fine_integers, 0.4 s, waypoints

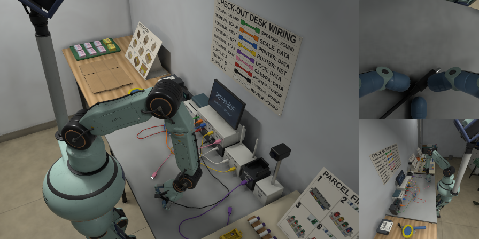R 230 -181 7, -30 41 -86, 44 86 25, 23, tips 0 -20 133, 17 10 132, -17 10 132. Base. Camera -78 -919 1112, 36 68 -63, 88 -47 0
23031,-18058,678,-5585,-26471,-4872,2319,0,-1996,13254,1677,954,13229,-1700,962,13249,0,0,0

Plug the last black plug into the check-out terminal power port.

23039,-18098,337,-5586,-26491,-4861,1342,0,-1480,13245,1277,754,13229,-1292,777,13248,36,-1,-1
